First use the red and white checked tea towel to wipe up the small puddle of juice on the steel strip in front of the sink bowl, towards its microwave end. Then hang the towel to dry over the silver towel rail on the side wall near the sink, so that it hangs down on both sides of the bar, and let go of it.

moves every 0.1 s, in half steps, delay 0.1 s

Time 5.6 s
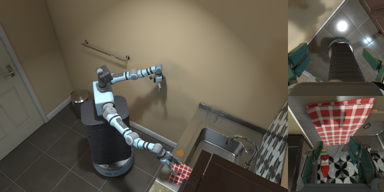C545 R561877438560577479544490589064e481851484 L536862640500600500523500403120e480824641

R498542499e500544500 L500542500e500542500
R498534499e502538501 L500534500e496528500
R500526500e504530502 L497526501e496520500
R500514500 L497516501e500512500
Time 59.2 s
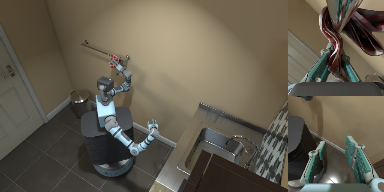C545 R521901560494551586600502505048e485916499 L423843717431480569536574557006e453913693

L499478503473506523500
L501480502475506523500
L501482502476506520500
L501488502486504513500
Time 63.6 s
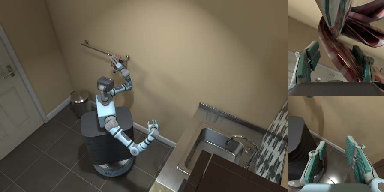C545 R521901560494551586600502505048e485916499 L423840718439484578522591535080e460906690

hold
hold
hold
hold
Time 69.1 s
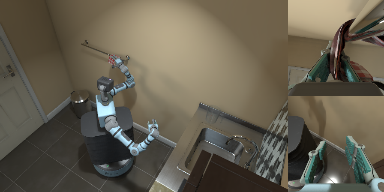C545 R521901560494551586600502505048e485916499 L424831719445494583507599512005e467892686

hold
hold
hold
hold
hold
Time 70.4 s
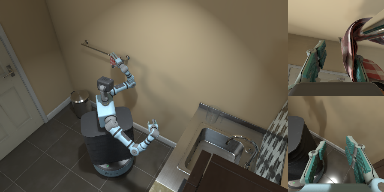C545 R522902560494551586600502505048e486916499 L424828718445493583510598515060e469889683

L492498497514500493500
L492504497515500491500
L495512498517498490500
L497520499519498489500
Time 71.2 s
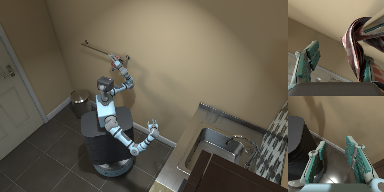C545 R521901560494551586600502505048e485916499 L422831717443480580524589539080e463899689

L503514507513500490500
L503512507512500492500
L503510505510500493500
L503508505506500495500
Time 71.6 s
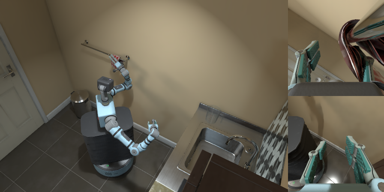C545 R521901560494551586600502505048e485916499 L423834718441476577529582548080e458905692

hold
L501502502
hold
hold
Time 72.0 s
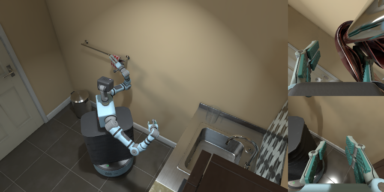C545 R521901560494551586600502505048e485916499 L423835719440475576531580551080e456907694

hold
hold
hold
hold
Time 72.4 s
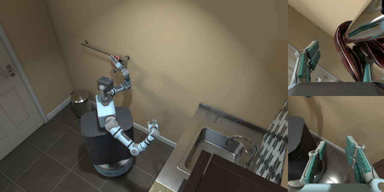C545 R521901560494551586600502505048e485916499 L423836719440475576531580551080e456907694

hold
hold
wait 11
L501500497
L508500494
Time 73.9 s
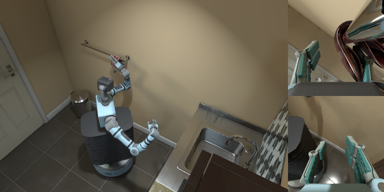C545 R521901560494551586600502505048e485916499 L423836719441475576531580551080e456907694

L515500491
L519502489
L521502488
L521500488
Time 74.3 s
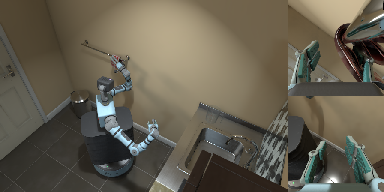C545 R521901560494551586600502505048e486916499 L426836717441475577531580550080e460908689

L519500489
L510500493
hold
hold
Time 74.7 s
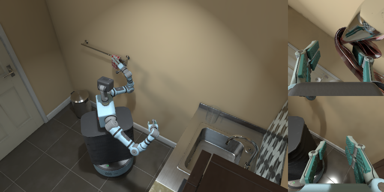C545 R522901560494551586600502505048e486916499 L430836715440475576531580551080e464909683

hold
L500500500
hold
hold
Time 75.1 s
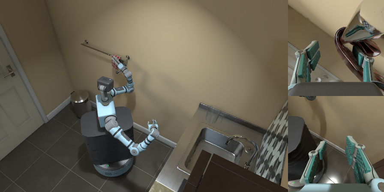C545 R521901560494551586600502505048e485916499 L430836715441475576531580551080e464909683

hold
L500500500
hold
hold
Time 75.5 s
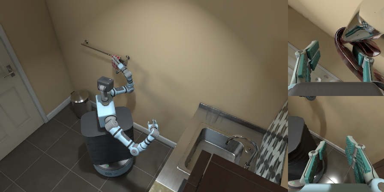C545 R521901560494551586600502505048e485916499 L430836715441475576531580551080e464909683

hold
hold
hold
hold
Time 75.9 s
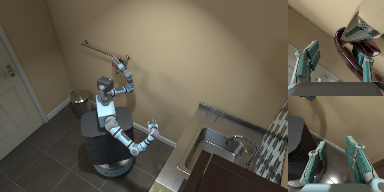C545 R521901560494551586600502505048e485916499 L430836715441475576531580551080e464909683

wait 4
L500500500500500500488
L497504495502502499500
L495508489504504500469
L497510488507506501500
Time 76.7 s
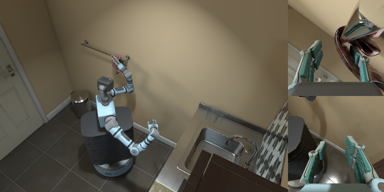C545 R521901560494551586600502505048e485916499 L430837715441474577532580551065e464910683

L500512491507506501469
L502512495507504501500
L501512497506504499468
L503512501503502501500
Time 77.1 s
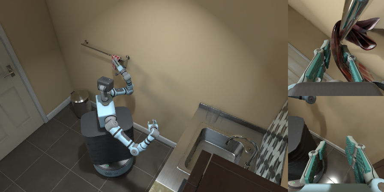C545 R521901560494551586600502506048e486916499 L430839713445469578533577554025e462915682

L504512503501502502480
L502506504501504502500
L500502500501504502500
L500500500499502503500
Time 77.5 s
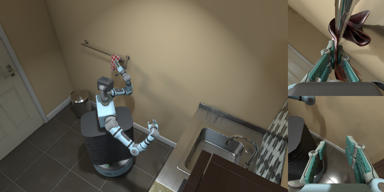C545 R521901560494551586600502505048e485916499 L430841713447468579534577554005e460918683

L500498500495500504500
L498490501487502510500
L496484502478504515500
L497480504474504519500
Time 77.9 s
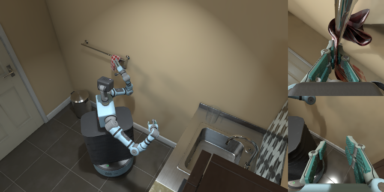C545 R521901560494551586600502505048e485916499 L430840713450470581530582549005e461916682

L500478504474504521500
L500478504474504521500
L501480506474506519500
L502484508474508519500
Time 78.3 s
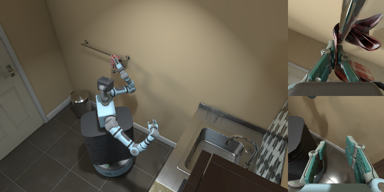C545 R521901560494551586600502505048e485916499 L430835714456481588519593530005e469904679

L502486508474508519500
L503490507475508518500
L503496507477506517500
L501502506478506515500
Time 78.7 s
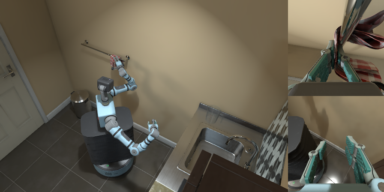C545 R521901560494551586600502505048e485916499 L430833716463492592507599511005e473893677

L501504506483504510500
L500506504488504508500
L502510504491502504500
L502510504495500503500
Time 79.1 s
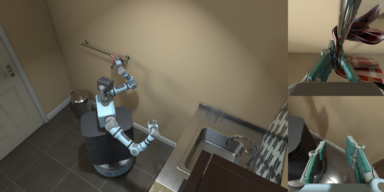C545 R521901560494551586600502505048e485916499 L430833716466499594501600502005e473888677

hold
hold
hold
hold
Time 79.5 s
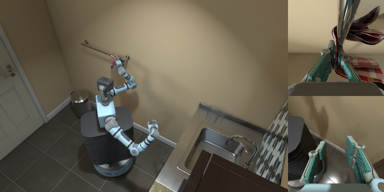C545 R521901560494551586600502505048e485916499 L430833716465498594500600502005e473888678

hold
hold
hold
hold
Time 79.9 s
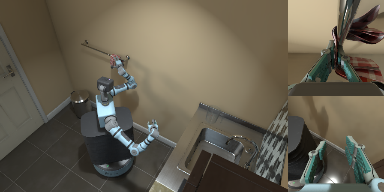C545 R521901560494551586600502505048e485916499 L430833716465499594500600502005e473888678

hold
hold
hold
hold
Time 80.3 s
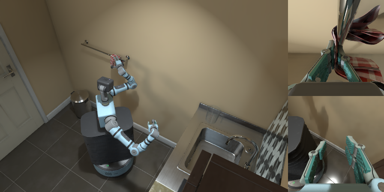C545 R521901560494551586600502505048e485916499 L430833716465499594500600502005e473888678

hold
hold
hold
hold
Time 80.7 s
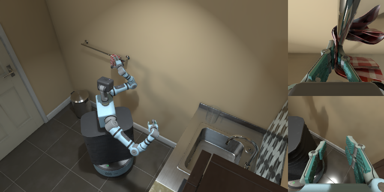C545 R521901560494551586600502505048e485916499 L430833716465499594500600502005e473888678

hold
hold
hold
L500502504500500500500
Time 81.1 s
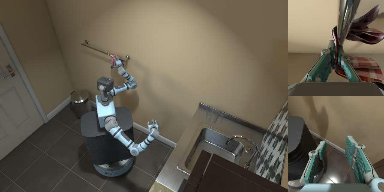C545 R521901560494551586600502505048e485916499 L430833716465499594500600502005e473888678

hold
hold
hold
hold
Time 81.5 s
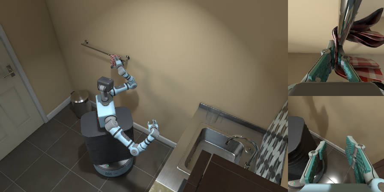C545 R521901560494551586600502505048e485916499 L430833717465498594501600502005e473888678

L501500502500500500500
hold
hold
L499502503
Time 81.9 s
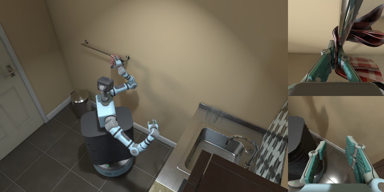C545 R521901560494551586600502505048e486916499 L430833717465498594501600503005e473888677

L501500502
hold
hold
hold
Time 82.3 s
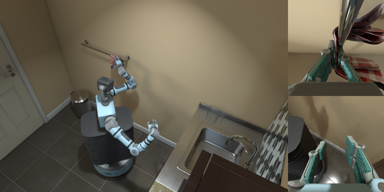C545 R521901560494551586600502505048e486916499 L430833717465498594501600503005e473888677

L501502502500500500515
L501506502496500502507
L502510504492500502500
hold
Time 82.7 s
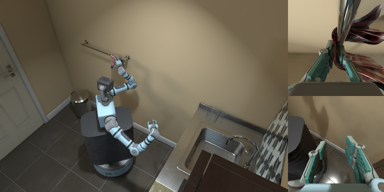C545 R521901560494551586600502505048e485916499 L430833716465499594500600501012e473888677

L502506504498500501506
L502508504
L502508504498500501511
L500508504
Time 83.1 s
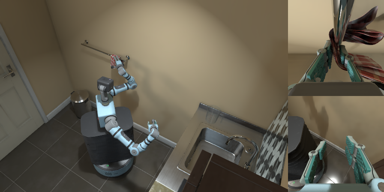C545 R521901560494551586600502505048e485916499 L431834717465500594500600500021e473888677

L498508501500500500507
L501508502
L503508507499500498507
L505510511
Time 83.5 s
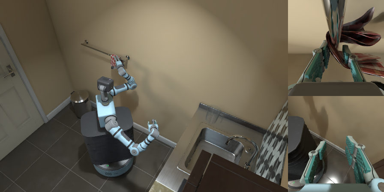C545 R521901560494551586600502505048e485916499 L431836717465500594500600500034e472890678

L506510513500500500506
L508508512
L508508512498502501504
L508506512
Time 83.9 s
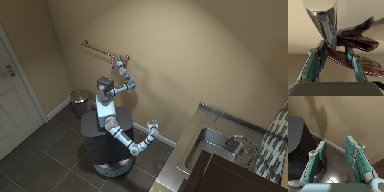C545 R521901560494551586600502505048e485916499 L432838720465500594500600500048e470893681

L508506512500500500504
L508506512
L506506513500500500503
L505506511
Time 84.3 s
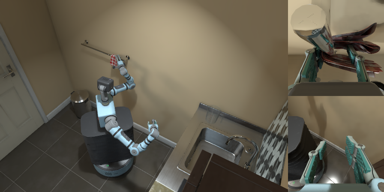C545 R521901560494551586600502505048e485916499 L434839722465500594500600500057e468895684

L504506509
L503504507
hold
hold
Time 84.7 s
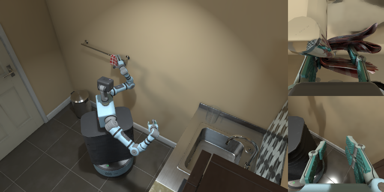C545 R521901560494551586600502505048e485916499 L434839723465500594500600500058e466896686

hold
hold
hold
hold
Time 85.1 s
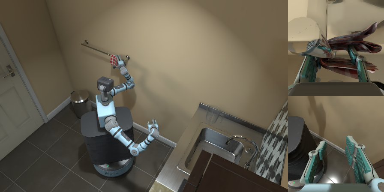C545 R521901560494551586600502505048e485916499 L434839723465500594500600500058e466896686

hold
hold
hold
hold
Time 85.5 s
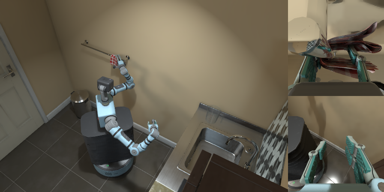C545 R521901560494551586600502505048e485916499 L434839723465500594500600500058e466896686

hold
hold
hold
hold
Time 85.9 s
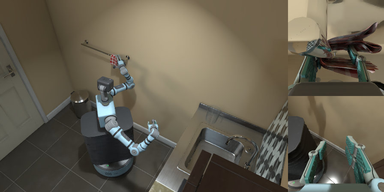C545 R521901560494551586600502505048e485916499 L434839723465500594500600500058e466896686

hold
hold
hold
hold
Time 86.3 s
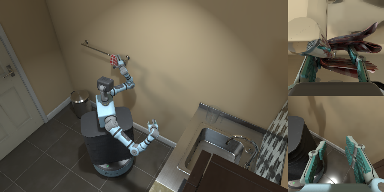C545 R521901560494551586600502505048e485916499 L434839723465500594500600500058e466896686

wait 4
L500498500498500501509
L500494500498500501518
L502490499
L501488497
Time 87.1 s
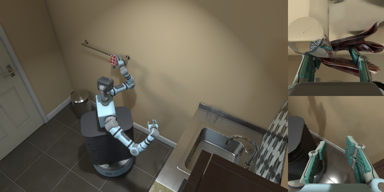C545 R521901560494551586600502505048e485916499 L434839723465500594499600500072e467895685

L507490490
L512496483
L518498481
L518498483
